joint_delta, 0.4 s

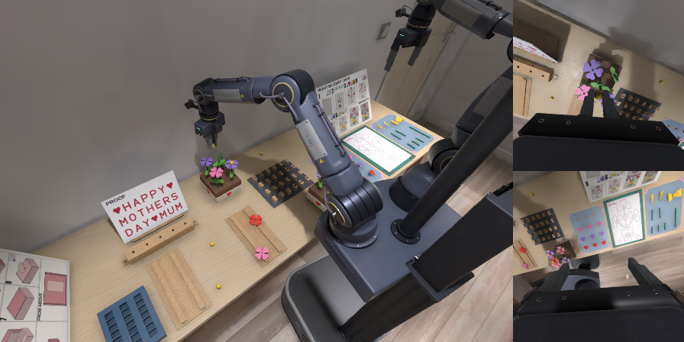R joints -36 7 -26 76 -17 100 8, 402 -251 522, 0 0 -100, 0 -100 0, 110. L joints 0 47 -40 60 11 71 -2, 562 430 255, -1 0 -100, 47 -88 0, 15. Torso joints 594. Base. Camera -189 653 924, 60 -34 -73, -45 -89 4

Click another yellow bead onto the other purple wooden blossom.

R500499500500500501500500 L573569528436520475464485 B500500500
